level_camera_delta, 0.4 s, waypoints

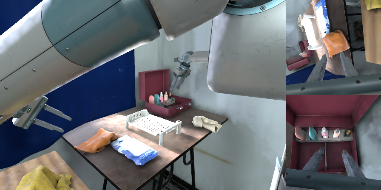R 242 297 1254, -24 91 34, 81 0 58, 60. L -331 315 664, 57 64 52, -48 77 -43, 45. Base. Camera 461, 0 27 96, 100 -1 0

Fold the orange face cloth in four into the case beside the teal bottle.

R500500500 L501590499 B500500500
